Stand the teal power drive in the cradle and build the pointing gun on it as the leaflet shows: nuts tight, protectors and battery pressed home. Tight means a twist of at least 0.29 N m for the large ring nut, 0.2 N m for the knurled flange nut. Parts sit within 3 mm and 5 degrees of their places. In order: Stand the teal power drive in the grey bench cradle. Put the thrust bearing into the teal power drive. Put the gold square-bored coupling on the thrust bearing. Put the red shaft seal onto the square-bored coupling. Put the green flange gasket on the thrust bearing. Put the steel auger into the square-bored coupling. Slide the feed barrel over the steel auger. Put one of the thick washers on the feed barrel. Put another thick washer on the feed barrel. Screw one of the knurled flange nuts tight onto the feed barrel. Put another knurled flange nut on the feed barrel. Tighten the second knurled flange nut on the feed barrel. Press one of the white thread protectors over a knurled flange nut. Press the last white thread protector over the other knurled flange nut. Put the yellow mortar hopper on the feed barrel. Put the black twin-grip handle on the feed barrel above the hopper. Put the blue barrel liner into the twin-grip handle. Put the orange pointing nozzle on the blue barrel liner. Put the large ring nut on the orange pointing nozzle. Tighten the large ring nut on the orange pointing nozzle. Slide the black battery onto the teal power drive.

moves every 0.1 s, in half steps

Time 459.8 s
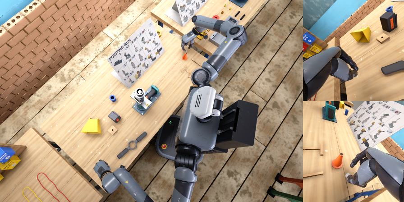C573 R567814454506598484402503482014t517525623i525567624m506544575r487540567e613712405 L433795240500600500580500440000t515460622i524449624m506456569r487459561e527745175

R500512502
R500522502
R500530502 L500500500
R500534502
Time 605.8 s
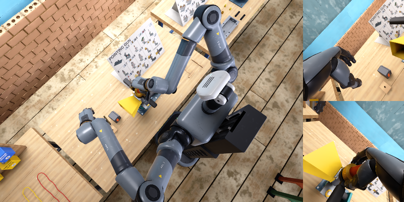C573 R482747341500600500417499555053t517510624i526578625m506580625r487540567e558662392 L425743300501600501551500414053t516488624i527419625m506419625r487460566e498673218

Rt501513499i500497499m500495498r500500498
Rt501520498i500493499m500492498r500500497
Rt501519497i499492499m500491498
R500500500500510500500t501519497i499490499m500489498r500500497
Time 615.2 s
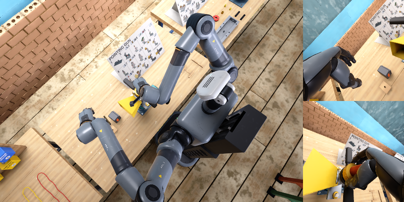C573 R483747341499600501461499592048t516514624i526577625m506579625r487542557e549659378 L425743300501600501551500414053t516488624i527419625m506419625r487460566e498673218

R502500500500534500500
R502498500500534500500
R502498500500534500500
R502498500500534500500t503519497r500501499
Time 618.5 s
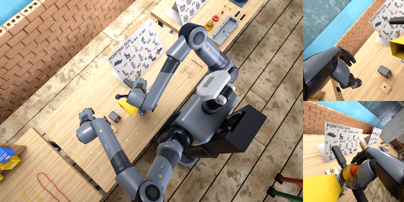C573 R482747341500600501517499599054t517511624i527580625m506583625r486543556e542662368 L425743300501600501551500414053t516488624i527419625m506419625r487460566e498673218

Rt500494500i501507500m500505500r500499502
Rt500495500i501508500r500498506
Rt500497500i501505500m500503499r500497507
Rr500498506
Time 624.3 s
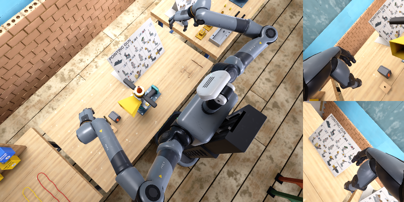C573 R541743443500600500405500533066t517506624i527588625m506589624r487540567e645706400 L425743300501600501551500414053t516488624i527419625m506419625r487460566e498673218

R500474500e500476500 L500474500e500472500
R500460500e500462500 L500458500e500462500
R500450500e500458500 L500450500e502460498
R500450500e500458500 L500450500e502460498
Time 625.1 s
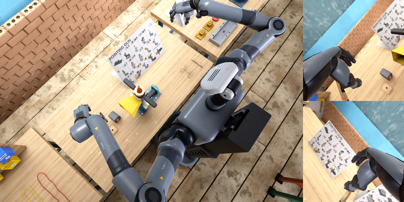C573 R541728443500600500405500533066t517506624i527588625m506589624r487540567e645690400 L425727300501600501551500414053t516488624i527419625m506419625r487460566e498657218

hold
hold
hold
hold
B500500494
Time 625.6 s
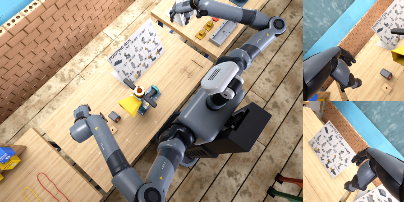C573 R541728443500600500405500533066t517506624i527588625m506589624r487540567e645690400 L425728300501600501551500414053t516488624i527419625m506419625r487460566e498657218

B500500480
R502500500 B500500461
R504500502 L502498504 B500500445
B500500439
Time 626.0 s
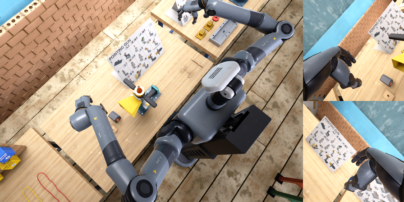C573 R556728446501600500409501542066t517506624i527588625m506589624r487540567e655690392 L426728315501600501542500409053t516488624i527419625m506419625r487460566e490657226

R504500502 B500500442
B500500452
B500500468
B501500487
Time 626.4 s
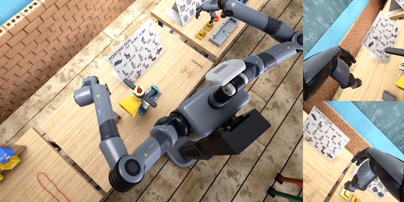C573 R579728447500600500417500555066t517506624i527588625m506589624r487540567e669690379 L431727337501600500528500404053t516488624i527419625m506419625r487460566e480657239

R494500498 L498500496
R494500500
hold
hold
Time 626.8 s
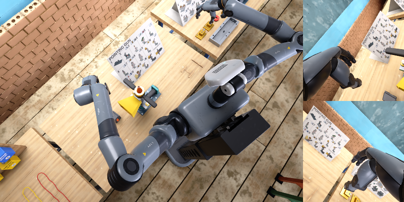C573 R578728447500600500417500555066t517506624i527588625m506589624r487540567e669690379 L431728337501600500528500404053t516488624i527419625m506419625r487460566e481657239

hold
L500500500
hold
hold
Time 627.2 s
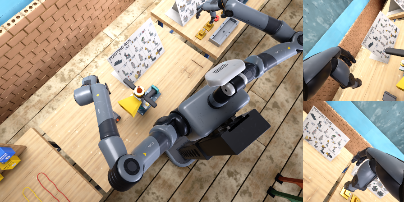C573 R578728447500600500417500555066t517506624i527588625m506589624r487540567e669690379 L431727337501600501528500404053t516488624i527419625m506419625r487460566e481657239

hold
L502500496500506500500t501503500i500497500m500497500
L504500490500512500500t501508500i501491500m500492500
L504498484500522500500t500511500i501489500m500489500
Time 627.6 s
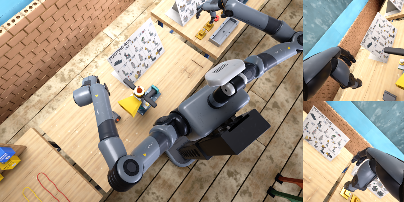C573 R578728447500600500417500555066t517506624i527588625m506589624r487540567e669690379 L431728336501600501524500403059t517491624i527415625m506415625r487460566e480658238

L506500476500530500500
L508500474500534500500
L510500474500536500500
L510500472500538500500
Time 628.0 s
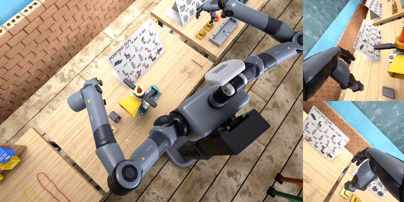C573 R578728447500600500417500555066t517506624i527588625m506589624r487540567e669690379 L433727331500600501499501400075t516499624i528408625m506407625r487460566e479662235

L508500472498538500500
L508500472498538500500
L508500472498538498500
L508500472498536498500
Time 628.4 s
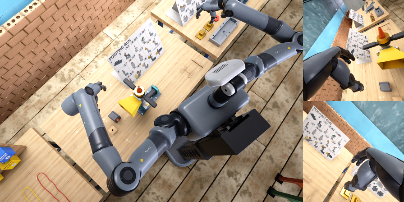C573 R578728447500600500417500555066t517506624i527588625m506589624r487540567e669690379 L435727325500600501470501405076t516500624i528408625m506407625r487460566e478665234

L508502472500536500500
L508506474500538500500
L506510478498538500500
L506518482498536500500
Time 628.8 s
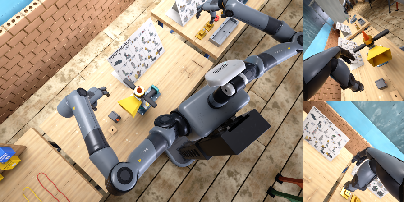C573 R578728447500600500417500555066t517506624i527588625m506589624r487540567e669690379 L437729319500600501444500417076t516500624i528408625m506407625r487460566e475668234

L504524486500536500500
L504532488500536500500
L502538492498538500500
L502544496498538500500
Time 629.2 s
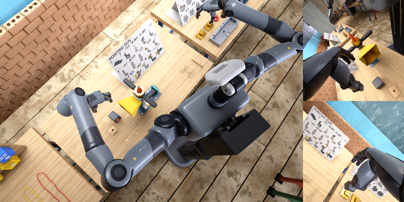C573 R578728447500600500417500555066t517506624i527588625m506589624r487540567e669690379 L438735316500600501423500436076t516500624i528408625m506407625r487460566e470671237

L500550498500536500500
L500554500500536500500
L500554500500538500500
L500552500500538500500
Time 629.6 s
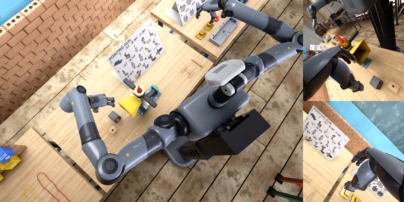C573 R578728447500600500417500555066t517506624i527588625m506589624r487540567e669690379 L438747316500600501408501461076t516500624i528408625m506407625r487460566e463677241

L500552500498536500500
L500554500498536500500
L500552500500536500500
L500552500500538502500
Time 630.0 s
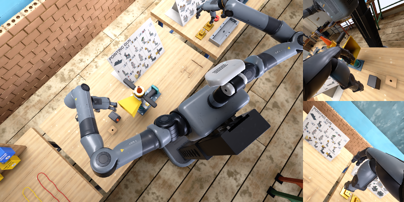C573 R578728447500600500417500555066t517506624i527588625m506589624r487540567e669690379 L437758316501600500401501488076t516500624i528408625m506407625r487460566e456684247

L500552500500538502500
L502552500500536500500
L502552500500536500500
L500554500500538502500
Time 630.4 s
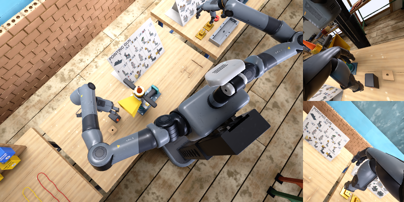C573 R578728447500600500417500555066t517506624i527588625m506589624r487540567e669690379 L438770316501600501401501516076t516500624i528408625m506407625r487460566e452692252

L500554500500538502500
L500552502500536500500
L500552500500536500500
L500548500500534500500
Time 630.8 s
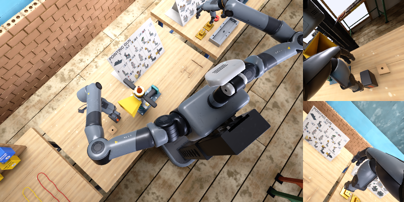C573 R578728447500600500417500555066t517506624i527588625m506589624r487540567e669690379 L437782317501600501410501543076t516500624i528408625m506407625r487460566e449700257

L500542500500530502500
L500538500500522502500
L502538500500516500500
L502534500
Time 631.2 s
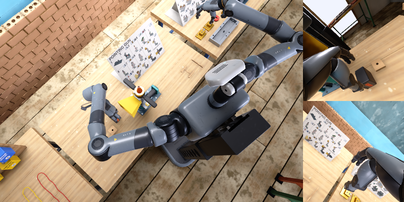C573 R578728447500600500417500555066t517506624i527588625m506589624r487540567e669690379 L438791317501600500419501559076t516500624i528408625m506407625r487460566e448706261

L500528500
L500516500
hold
hold
hold
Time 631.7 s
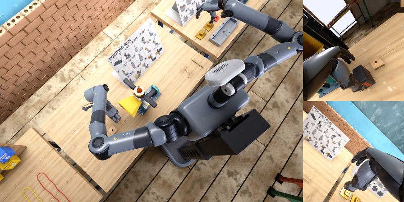C573 R578728447500600500417500555066t517506624i527588625m506589624r487540567e669690379 L438795317501600501419500559076t516500624i528408625m506407625r487460566e447708261

hold
L500512502500502500500
L500526504500504502500
L500536504
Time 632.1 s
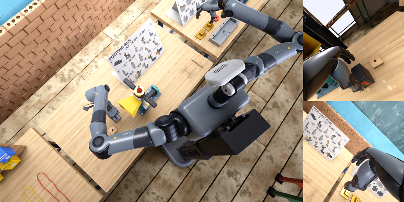C573 R578728447500600500417500555066t517506624i527588625m506589624r487540567e669690379 L438799317500600501421500561076t516500624i528408625m506407625r487460566e447709262

L500538504
L502534502
L500524500
L500514500
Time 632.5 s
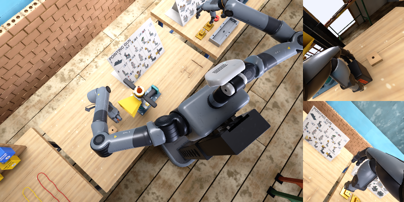C573 R578728447500600500417500555066t517506624i527588625m506589624r487540567e669690379 L438805318500600500420500561076t516500624i528408625m506407625r487460566e447714264

Le498496506
hold
Lt501499500i500502500m500502500
Lt501497500i500505500m500504500
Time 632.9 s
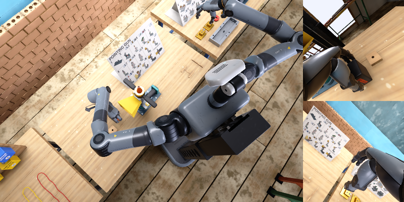C573 R578728447500600500417500555066t517506624i527588625m506589624r487540567e669690379 L438805318500600501420500561074t517499624i528409625m506408625r487460566e447713265

hold
Lt500497500i500505500m500505500
Lt500497500i500505500m500505500
Lt500497500i500505500m500505500
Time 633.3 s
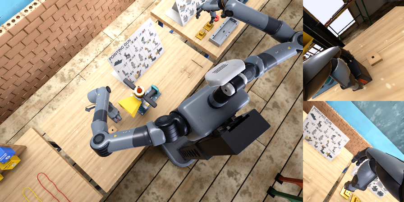C573 R578728447500600500417500555066t517506624i527588625m506589624r487540567e669690379 L438805318500600501420500561064t517495624i527415625m506414625r487460566e447713265

Lt500497500i500505500m500505500
Lt500497500i500505500m500505500
Lt500497500i500499500m500506500
Lt500497500i500499500m500500499
Lt500497500i500498500
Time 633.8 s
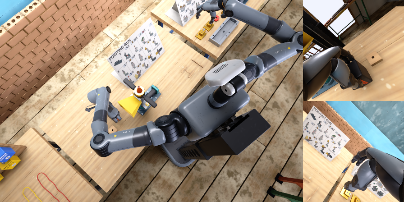C573 R578728447500600500417500555066t517506624i527588625m506589624r487540567e669690379 L438805318500600501420500561057t517492624i527417625m506418625r487460566e447713265

Lt500496500
Lt500487499i499507500m500509499r500500499
Lt501472496i499515499m500516497r500500497
Lt503461490i498520497m500521494
Lt503461490r500500497
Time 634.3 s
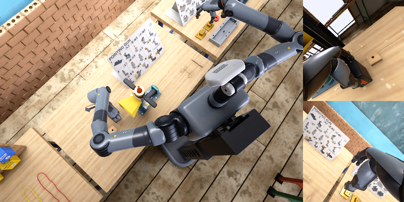C573 R578728447500600500417500555066t517506624i527588625m506589624r487540567e669690379 L438805318500600501420500561052t517488624i527420625m506420624r487460564e447713265

Lt504459489i498521496m500523494r500500497
Lr500500497
Lr500500497
L500496500
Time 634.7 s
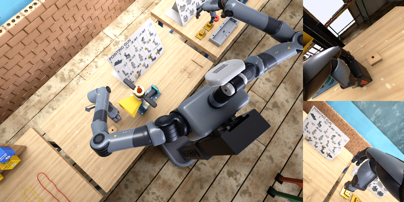C573 R578728447500600500417500555066t517506624i527588625m506589624r487540567e669690379 L438805318500600501420500561051t517488624i527420625m506420625r487460560e447713265

L500484500t504459488r500499497
L500466500
L500438500
L500414500r500499499
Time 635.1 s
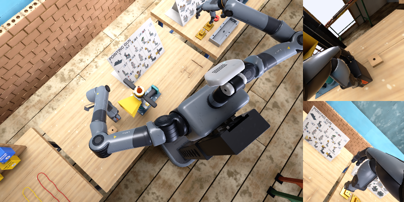C573 R578728447500600500417501555066t517506624i527588625m506589624r487540567e669690379 L437799318500600501421500561051t517488624i527420625m506420625r487459558e447709263

L502400500
L502400500
L500412500
L500428500
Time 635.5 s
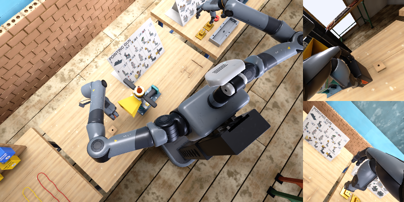C573 R578728447500600500417500555066t517506624i527588625m506589624r487540567e669690379 L438778317500600501421499561051t517488624i527420625m506420625r487458557e448699258

L500448502
L500466500
L500482500
hold
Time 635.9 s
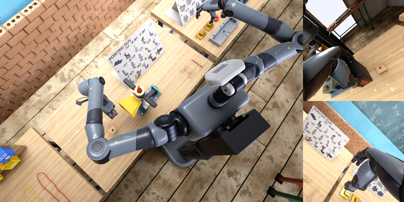C573 R578728447500600500417500555066t517506624i527588625m506589624r487540567e669690379 L437770317500600500421500561051t517488624i527420625m506420625r487458557e449696257

hold
hold
B497500504
B487500516
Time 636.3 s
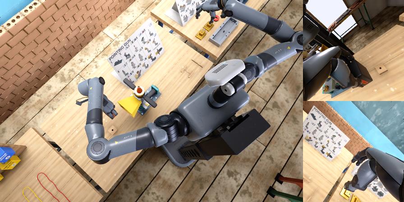C573 R577728447500600499416501555066t517506624i527588625m506589624r487540567e669690379 L438771316500600500420500560051t517488624i527420625m506420625r487458557e449696257

B472499533
R504494490 L504494488 B459498550
R504492484 B450497561
B443496566
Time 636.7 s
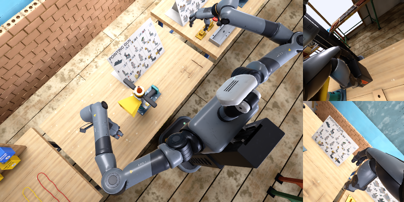C573 R566727430500600500409501541066t517506624i527588625m506589624r487540567e667690378 L449770280500600500412500547051t517488624i527420625m506420625r487458557e466696228

R502500500 L504496498 B440496568
B443496565
B448497559
B457498547
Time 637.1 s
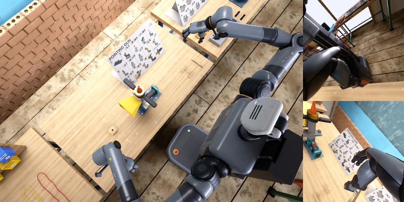C573 R557727408500600500403500523066t517506624i527588625m506589624r487540567e666690377 L471770238500600501404499529051t517488624i527420625m506420625r487458557e499696189

L498498506 B469499533
R498502506 B484499518
hold
R496506510 L492500510
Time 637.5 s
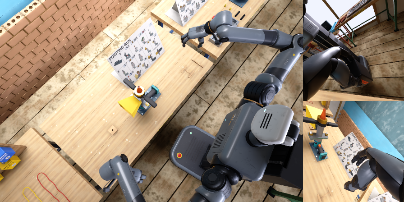C573 R556727403500600500402500518066t517506624i527588625m506589624r487540567e666690376 L478770228500600501403499525051t517488624i527420625m506420625r487458557e512696178

hold
hold
hold
hold
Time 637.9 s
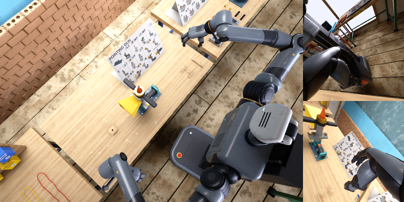C573 R557727403500600500402500518066t517506624i527588625m506589624r487540567e666690376 L478770229500600500403500525051t517488624i527420625m506420625r487458557e511696178

hold
hold
hold
hold
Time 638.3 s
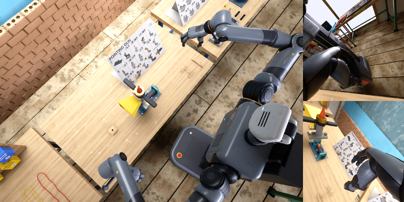C573 R556728404501600500402501518066t517506624i527588625m506589624r487540567e666690376 L477770229500600500403500525051t517488624i527420625m506420625r487458557e512696178

L512490508500494500500 B500500500
L524484522500488500500
L540474540500478500500
L554464552500470500500
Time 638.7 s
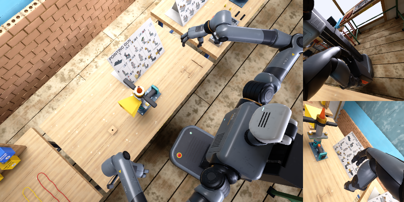C573 R556728404501600500402501518066t517506624i527588625m506589624r487540567e666690376 L484767235500600500401500513051t517488624i527420625m506420625r487458557e512695178

L564458560500466500500
L568458564500464500500
L568458564500462500500
L568458566502462500500
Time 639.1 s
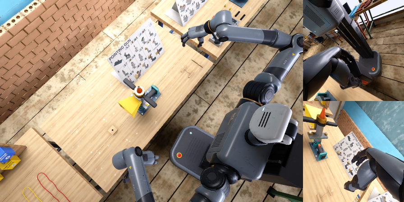C573 R556728404500600500402501518066t517506624i527588625m506589624r487540567e666690376 L498758249499600499401499485051t517488624i527420625m506420625r487458557e515690176

L568458566502462498500
L568458566502462498500
L562458568502462500500
L558460570500462500500
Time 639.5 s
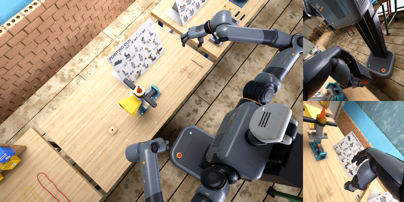C573 R556728404500600500402500518066t517506624i527588625m506589624r487540567e666690376 L512750264499600499409499458051t517488624i527420625m506420625r487458557e516687175

L550460574502462498500
L540462578502462498500e482496518
L532464580502462500500t505459489m500523492r500499499e474502528
L526464584502462500500e466512536
